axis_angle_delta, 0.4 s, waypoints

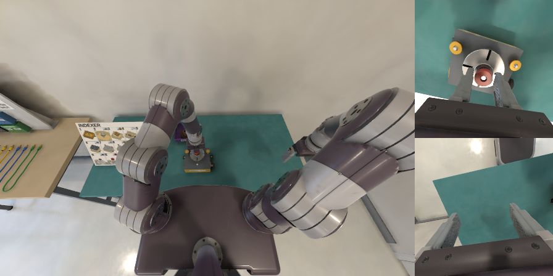R 266 -393 305, 0 0 -100, 0 100 0, 94. L 395 61 130, 0 0 -100, 13 -99 0, 39. Base. Head 0 57. Camera 11 -2 869, 54 0 -84, 0 -100 0

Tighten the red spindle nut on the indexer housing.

right position: 0.1 0.0 0.0
left position: 0.0 0.0 -0.1; rotation: -0.01 0.00 1.00 49.3
base: 0.0 0.0 0.0
